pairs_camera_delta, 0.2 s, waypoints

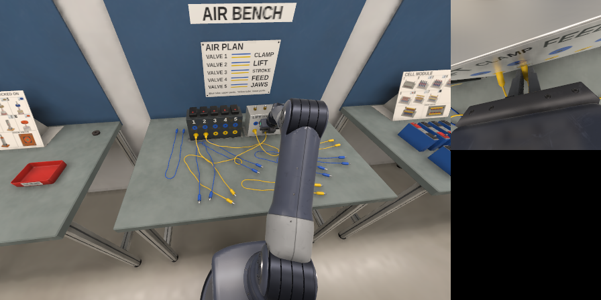R 229 -109 938, -6 26 96, 99 -8 8, 12. Base. Camera 657, 0 -69 -72

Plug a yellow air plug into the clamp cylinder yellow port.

position x=+0 y=-6 z=+5 rotation rx=+0.7 ry=+0.3 rz=+0.0 grip=-12 | base forward=+0 left=+0 turn_left=+0.0
